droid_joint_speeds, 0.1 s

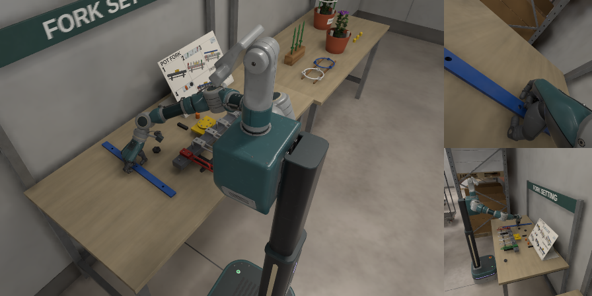R joints 65 25 -90 57 111 -48 -65, 608 -29 -3, 0 0 -100, 15 99 0, 25, tips 17 19 106, 16 74 107, 6 44 75, -10 40 66, -22 39 59. Torso joints 780. Base. Camera -218 601 1074, 38 -61 -70, -85 -53 0

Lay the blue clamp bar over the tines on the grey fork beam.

[0.00, 0.00, 0.00, -0.01, 0.00, 0.00, 0.00, 0.74, 0.000, 0.000, 0.000, 0.000, 0.000, 0.000, 0.000, 0.000, 0.000, 0.000, 0.000, 0.000, 0.000, 0.000, 0.000, 0.000, 0.000, 0.000, 0.00]
